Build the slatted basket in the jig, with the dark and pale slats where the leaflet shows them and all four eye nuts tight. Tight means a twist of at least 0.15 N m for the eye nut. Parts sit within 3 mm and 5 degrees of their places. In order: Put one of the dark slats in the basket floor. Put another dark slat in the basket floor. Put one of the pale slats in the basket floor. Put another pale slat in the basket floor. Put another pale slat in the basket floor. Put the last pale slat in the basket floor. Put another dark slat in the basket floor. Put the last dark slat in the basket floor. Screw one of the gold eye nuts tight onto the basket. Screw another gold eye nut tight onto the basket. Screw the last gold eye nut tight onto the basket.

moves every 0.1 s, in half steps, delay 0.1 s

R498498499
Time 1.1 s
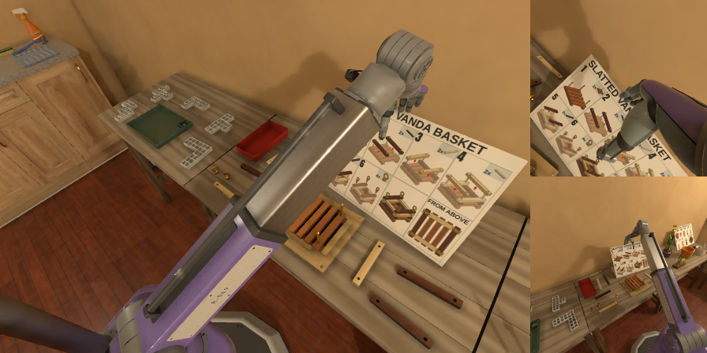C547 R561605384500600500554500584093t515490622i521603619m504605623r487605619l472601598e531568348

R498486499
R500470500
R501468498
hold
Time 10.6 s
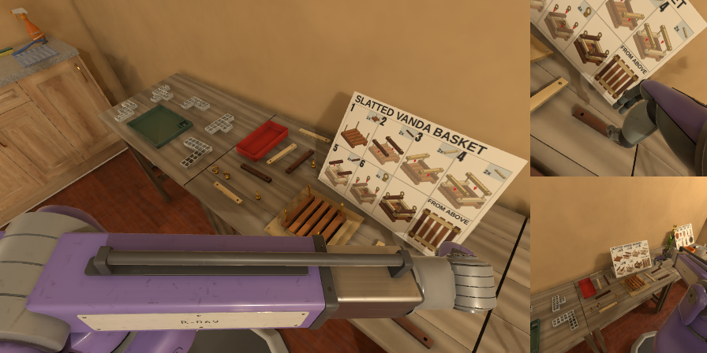C547 R574658313500600500565500576031t515525622i524571623m506571623r491531578l482532570e534603288

R497548493
R498546496t500502500m500499500
R498540499t500505500i500497500m500495500
R497534500
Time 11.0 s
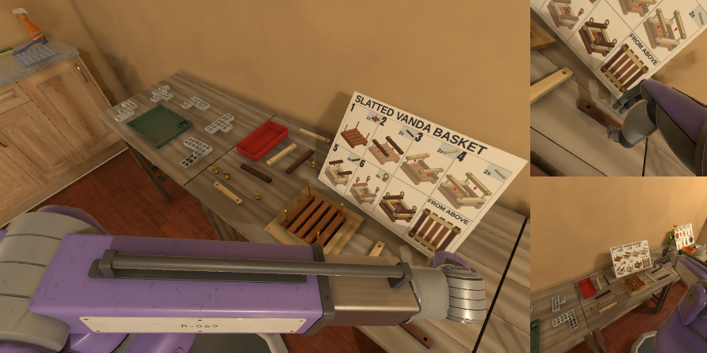C547 R573667312500600500564500577031t515525622i524571623m506571623r491531578l482532570e535609287

R499518502t500501500i500497500
Rt500497501i500497500
R503516502500498500500t501501500i499500500m500498499r500500499
Rt502511497i499496499m500493497r500499496l501500498
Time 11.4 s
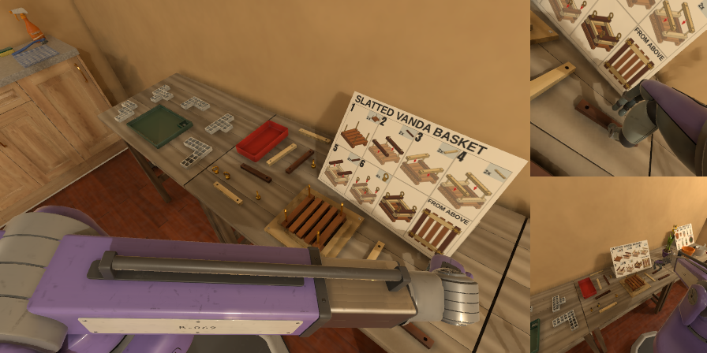C547 R573670311500600500564501577024t514528620i524567623m506566623r491531578l482532570e535612287

Rt503523492i499490497m500488495l501499496
R500514503501500498500t504529489i499487496m499487494l502500497
Rt503517495i499494499m500495498l501500499
Rt501500501i500505502m500506502r500500501l500501502
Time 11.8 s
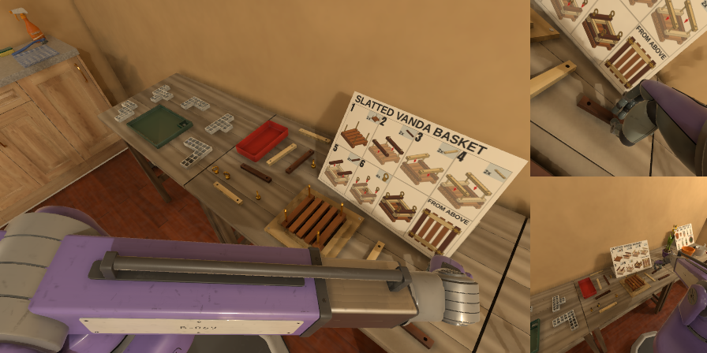C547 R573670311500600499564501577005t515537618i523558620m506557619r492531575l483531567e535612287

R503510502t500488504i501513503m501512504r500501503
Rt500485504i502514502m500514503
Rt500483505i501509501m500512503l500501502
Rt499482505i500503500m500504501l500500502
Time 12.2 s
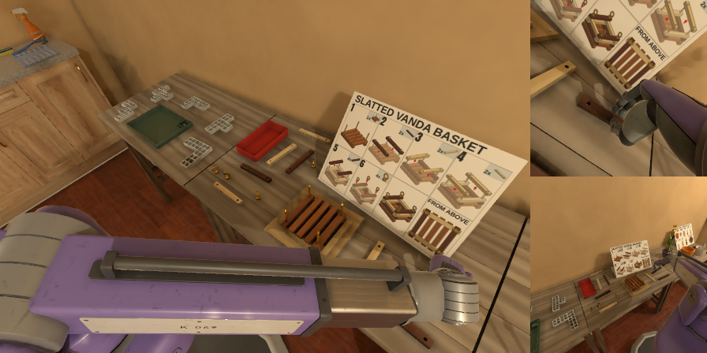C547 R573670312500600499564500577021t515534619i524570623m506570623r492531578l482532569e535612287

Rt500486503
Rt500498500l500500501
Rt500504499
Rt500506499m500499499
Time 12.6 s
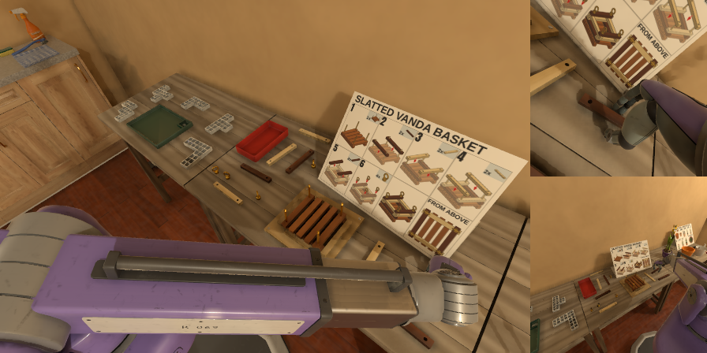C547 R573672312500600499564500577038t515518623i523571623m506572623r492532578l482532570e535613287

hold
hold
R497482500
R497462500
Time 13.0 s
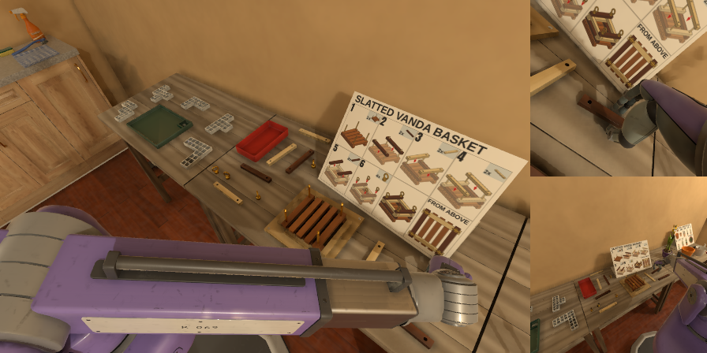C547 R573672312500600500564500577032t515524622i523571623m506571622r492532578l482532570e535612287

R500448500
R502444501
R502452501
R503464500
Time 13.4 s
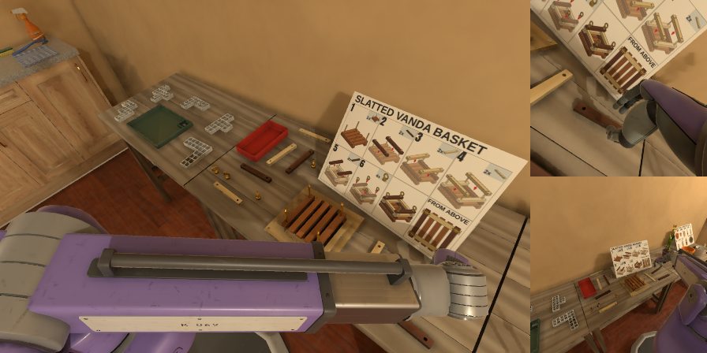C547 R573661312500600499564500577032t515524622i523571623m506571622r492532578l482532570e534603287

R502480497
R500492497
hold
R498498499
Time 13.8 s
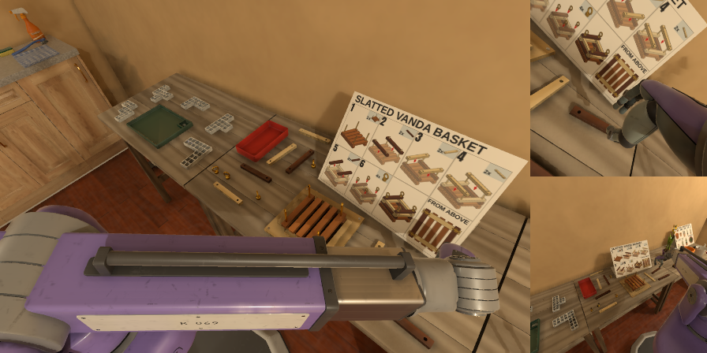C547 R574657311500600500564500577032t515524622i523571623m506571622r492532578l482532570e535601287

hold
hold
R498500503500496500500
R496502505500492500500
R494502505500490500500
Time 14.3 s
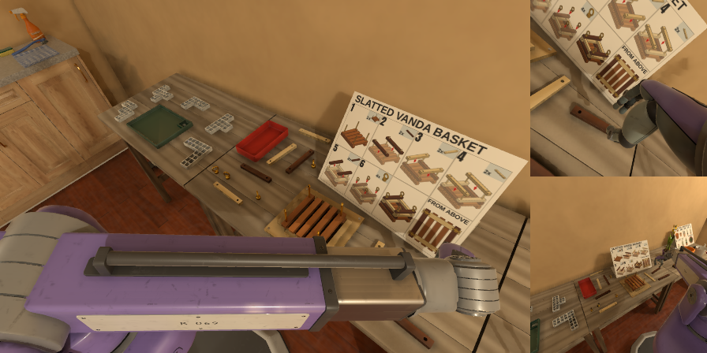C547 R573657312500600500562500579032t515524622i523571623m506571622r492532578l482532570e535601287

R493502503500492500500
R496502502
R498500503500498500500
R499500502
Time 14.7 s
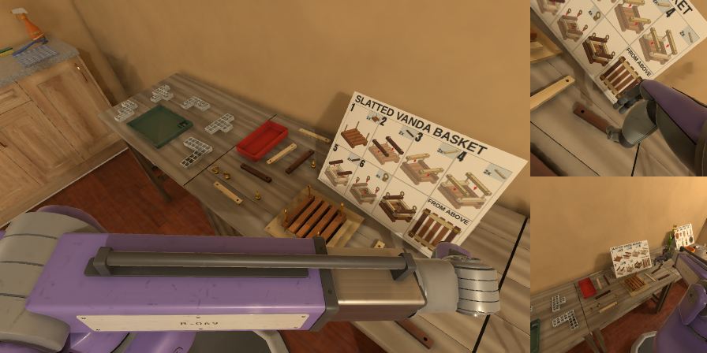C547 R573658312500600499559500581032t515524622i523571623m506571622r492532578l482532570e535601287

hold
hold
hold
R498516503
R496536505503500500500
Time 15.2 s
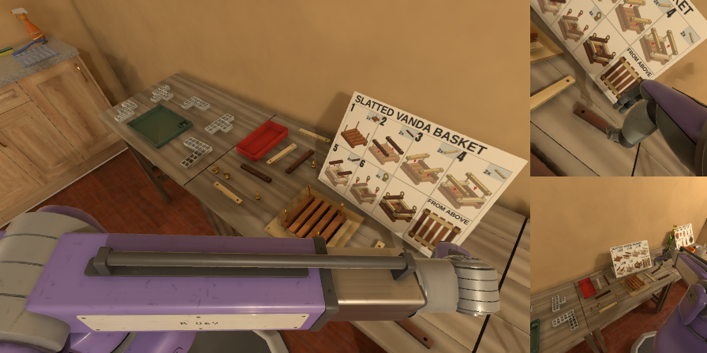C547 R572659313500600499558500581032t515524622i523571623m506571622r492532578l482532570e535603287

R498546503
R500546500t500501500
R500542497t500504500i500497500m500496500
R500534497t500504500
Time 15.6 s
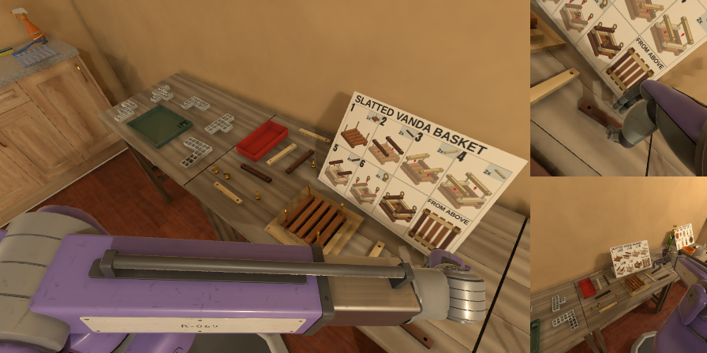C547 R572669313500600501558499581030t515525622i523571623m506570622r492532578l482532570e536611287

R498518499t500505500i500496500
Ri500496500m500497500
Rt500504499i500499500m500499500r500499499
Rt501513496i500494499m500494498r500499496l501500497
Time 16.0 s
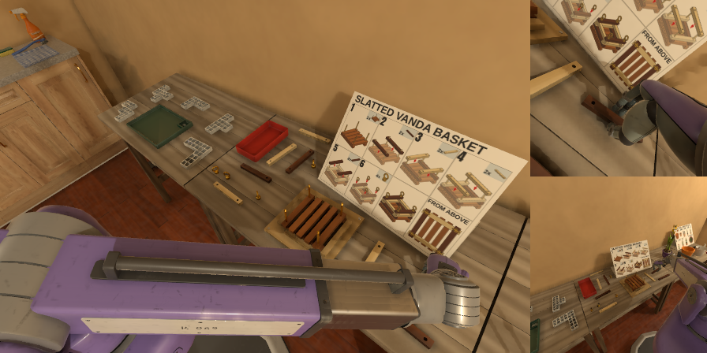C547 R572672313500600501558499581021t515530622i523566623m506566622r492532578l482532570e535613287

Rt500501500i500498500m500499500r500500499l501500500
R500500500t500501501i500497500m500497501l500500501
R500502500t500498500i500501500m500501500r499500500l500500501
Rt500501500i500502500m500501500r500499497l501500499
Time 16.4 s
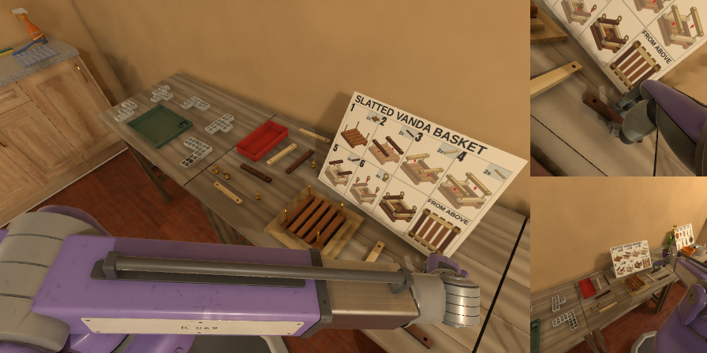C547 R572672313500600501558499581017t515532622i523564623m506564623r492531578l482532570e536613287

Rt500503499i500499500m500499500r500499496l501500497
hold
Rt500502500r500499497
hold
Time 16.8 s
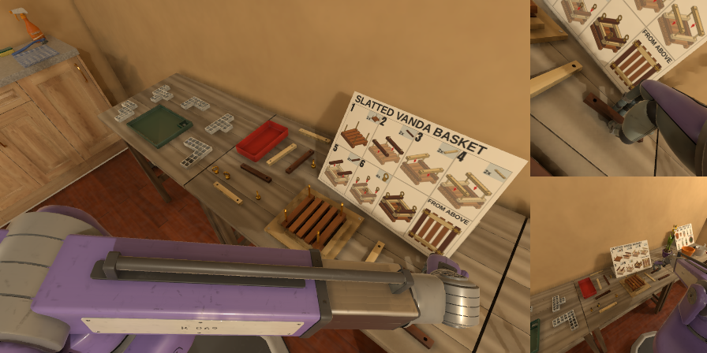C547 R572672313500600501558499581016t515533622i524564623m506564623r492530574l482532566e536614287

hold
Rl501500500
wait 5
R498492499
R498484499
R500468500
R500456500
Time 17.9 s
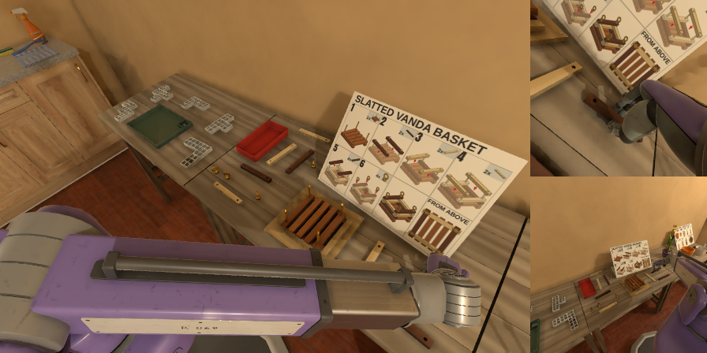C547 R572670313500600501558499581016t515533622i524564623m506564623r492530574l482531566e535611287

R500454500
R500462500
R500476500
hold
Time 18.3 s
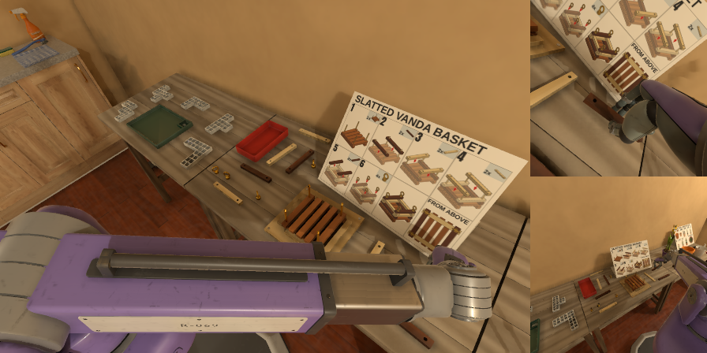C547 R572662313500600501558499581016t515533622i524564623m506564623r492530574l482531566e535605287

hold
hold
R501482498
R501464498
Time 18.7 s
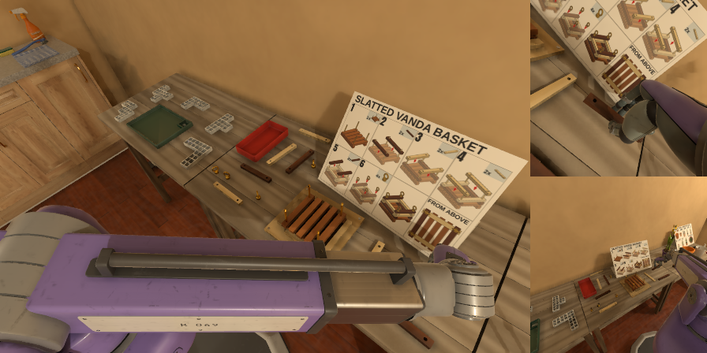C547 R573660312500600501558499581016t515533622i524564623m506564623r492530574l482531566e535603287

R501450498
R501444498
R500448497
R498462499
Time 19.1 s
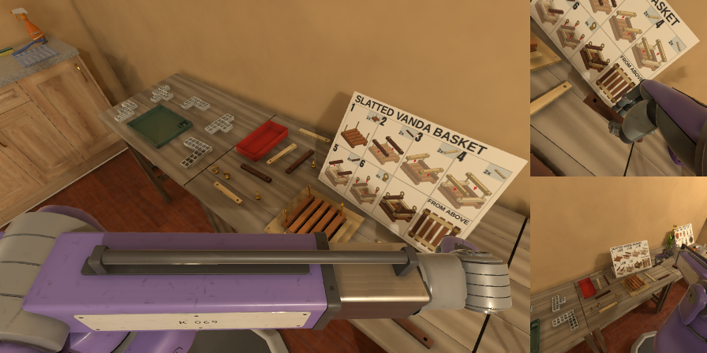C547 R573650312500600501558499581016t515533622i524564623m506564623r492530574l482531566e535596286

R497480500
hold
R500498500
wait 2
B500506500
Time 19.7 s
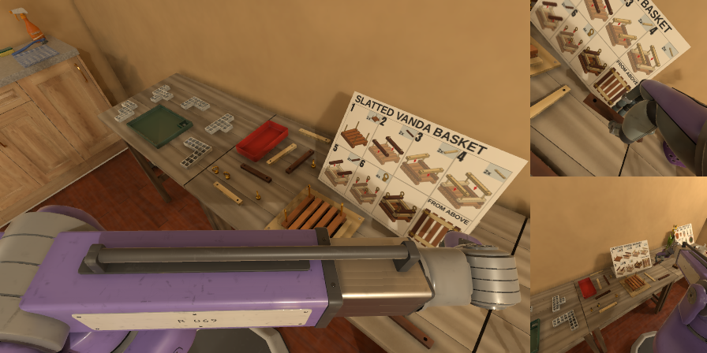C547 R573646312500600501558499581016t515533622i524564623m506564623r492530574l482531566e535592286

Rt501503499m500498499 B499518500
B499530500
B498541500
B498550500
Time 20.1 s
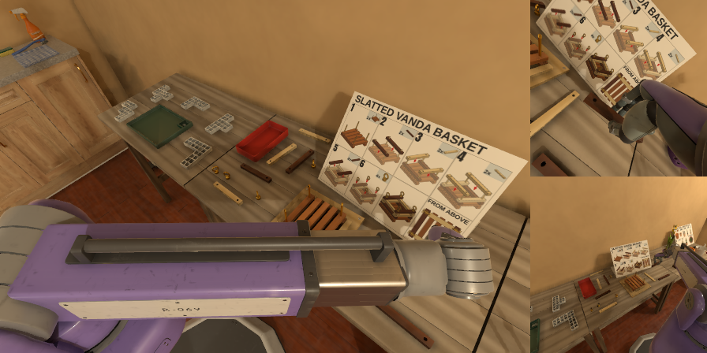C547 R562647318500600501558499581016t516533622i524564623m506564623r492530574l482531566e524592293

B498556500
B498562501
B497564501
B497564500
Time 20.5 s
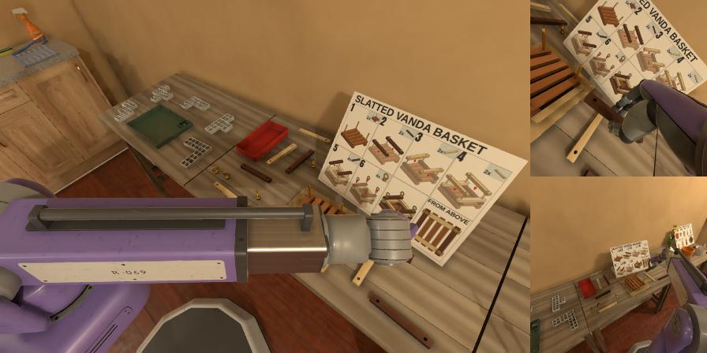C547 R543647330500600501558499581016t516533622i524564623m506564623r492530574l482531566e508592302

B498560500
B498554500
B498548500
B498537500
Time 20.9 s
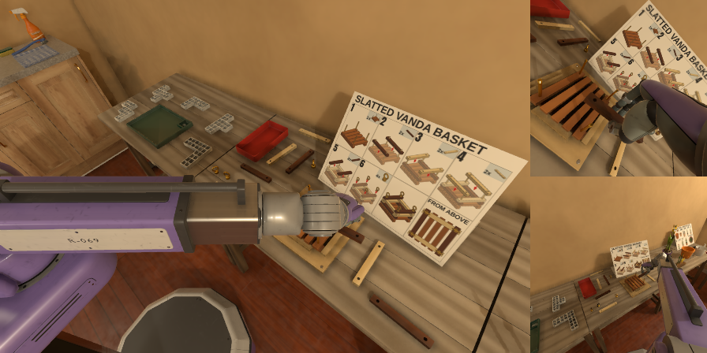C547 R521646343500600501558499581016t516533622i524564623m506564623r492530574l482531566e486592316

B499526500
B499514500
hold
hold
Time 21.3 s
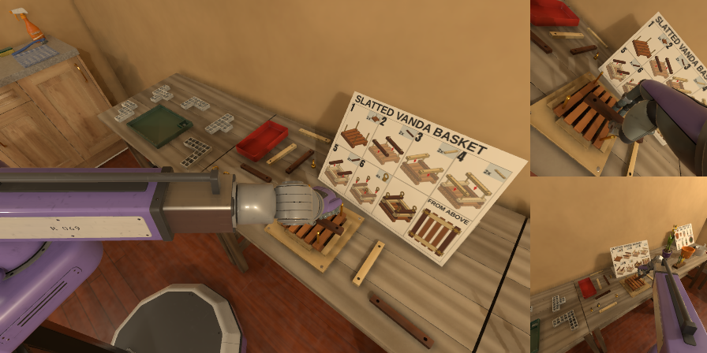C547 R513646347500600501558499581016t516533622i524564623m506564623r492530574l482531566e475592322

hold
Rt499503500
hold
hold
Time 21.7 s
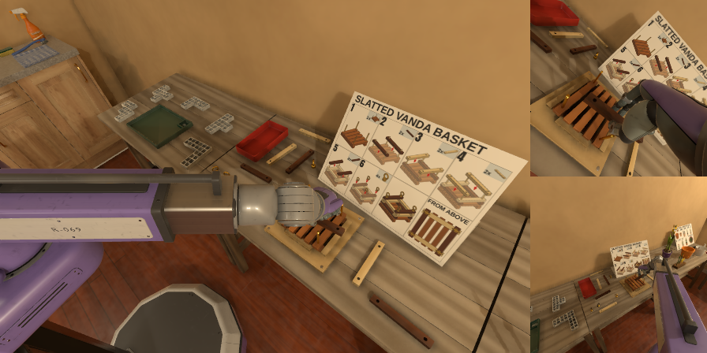C547 R513646347500600501558499581016t515533622i524564623m506564623r492530574l482531566e475592322

hold
R475490504500506500500
R451482509500510500500
R446482513500510500500
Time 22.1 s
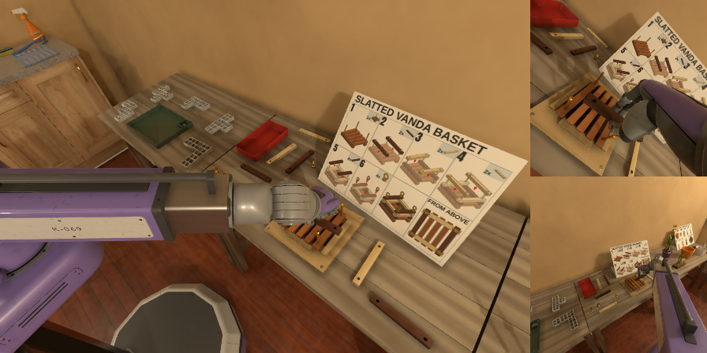C547 R508645348500600501561499579016t515533622i524564623m506564623r492530574l482531566e469590323

R455490512499510502500
R470496508
R485500504500502500500
hold
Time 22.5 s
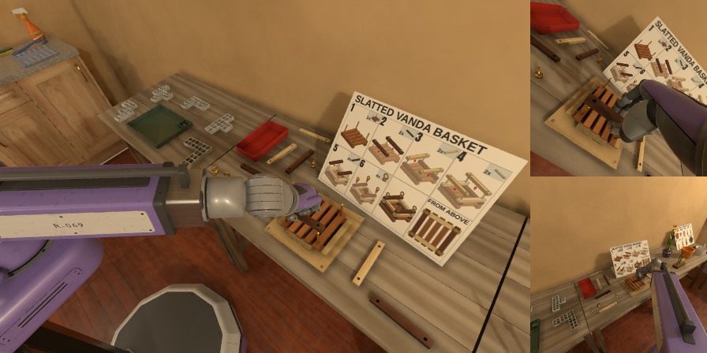C547 R501643350500600500565500576016t515533622i524564623m506564623r492530574l482531566e462589324

hold
hold
R503506500496502505500
R506514502494504508500
R505518504
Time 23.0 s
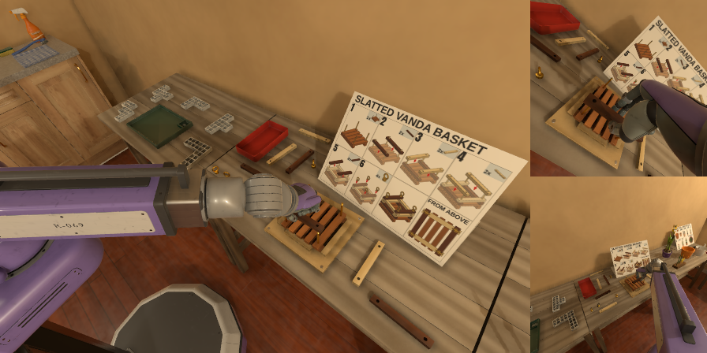C547 R502645350498600499566502575016t515533622i524564623m506564623r492530574l482531566e463590326

R503516502499502502500
R499514502
R499512502
R499508502
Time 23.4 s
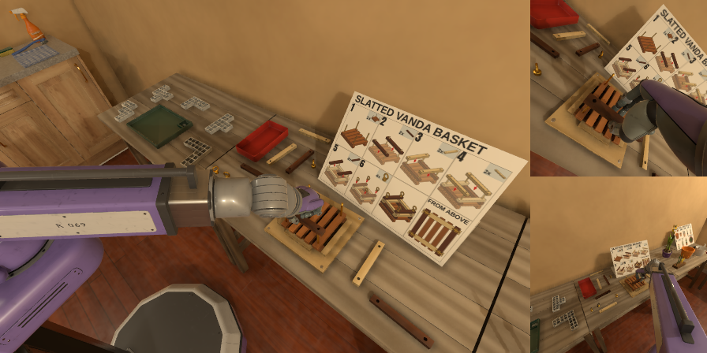C547 R502648350496600498567504574016t515533622i524564623m506564623r492530574l482531566e464592326

hold
hold
hold
R498516499
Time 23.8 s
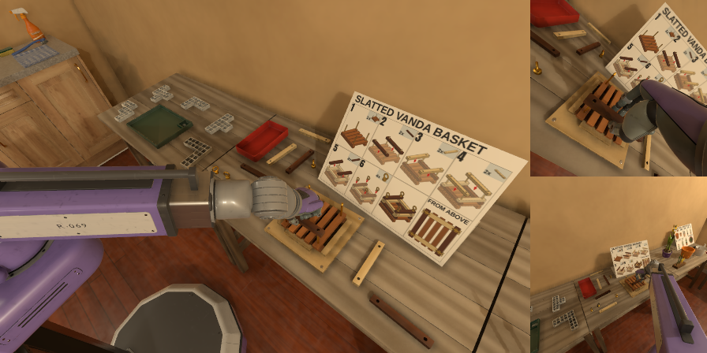C547 R502649350496600498567504574016t515533622i524564623m506564623r492530574l482531566e464593326

R497536498t501502499m500499500
R500546497t500501500i500499500
R503546500497500500500t500499500i500501500m500501500r500500501l500500501
R503540500r500500501l500500501
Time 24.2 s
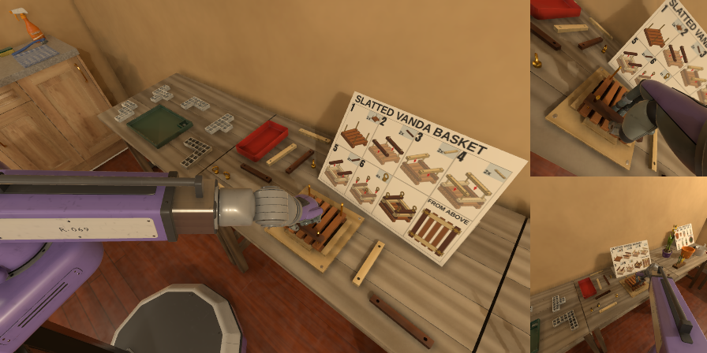C547 R502657350496600498567504574016t515533622i524564623m506564623r492530574l482531566e464598326

R500528500t500499500i500502500m500501500r500500499l501500500
R497514500t500498500m500502500r500500499l501500500
Rt500495500i500504500m500504500r500501500
Rt500492500i500506500m500507500r500501502l500501502
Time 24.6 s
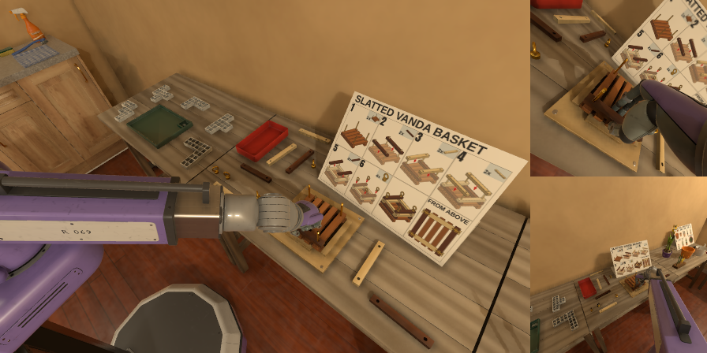C547 R502662350496600497567505574022t515530622i524567623m506567623r492530574l482531566e465604327

R500498500m500505500r500501503
Ri500502500m500502500l500501502
Rl500501502
R500498500r499500501l500500503
R500494500l500500502
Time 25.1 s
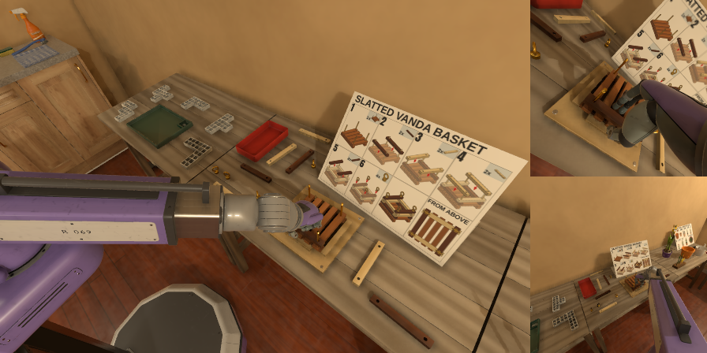C547 R502662350496600497567505574032t515524622i524571623m506571623r492531577l482532568e465603327

R500488500
R498480499
R498464499
R502446501500502500500
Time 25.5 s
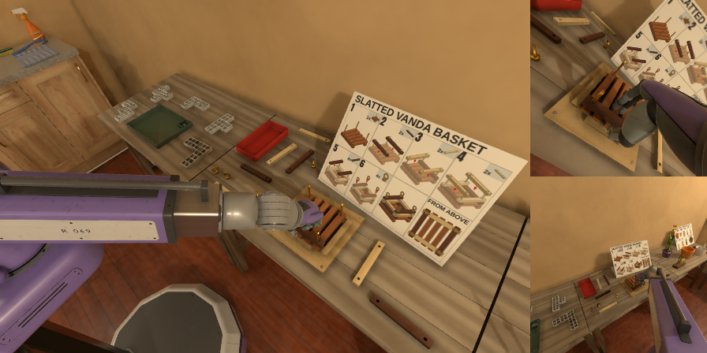C547 R502660350496600497567505574032t515524622i524571623m506571623r491531578l482532570e465602327

R500434517501512498500
R496434539501528498500
R494450563501544498500
R494472580501554498500
